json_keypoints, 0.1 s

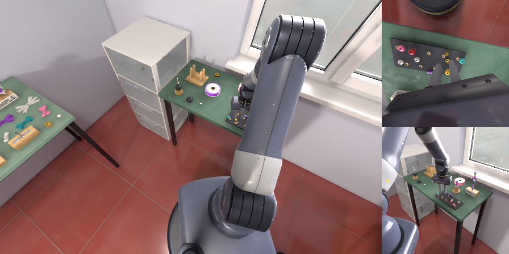R 488 -155 51, 0 -1 -100, 18 98 -1, 20. Base. Camera 10 145 755, 53 -6 -85, -11 -99 0
{"arm": {"points": [488.2, -154.4, 171.0, 484.9, -174.8, 51.1, 492.1, -135.4, 50.9]}, "base": [0.0, 0.0, 0.000]}

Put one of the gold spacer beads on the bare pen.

{"arm": {"points": [491.4, -149.6, 170.4, 488.7, -170.0, 50.5, 494.8, -130.5, 50.3]}, "base": [-0.1, 0.0, 0.000]}
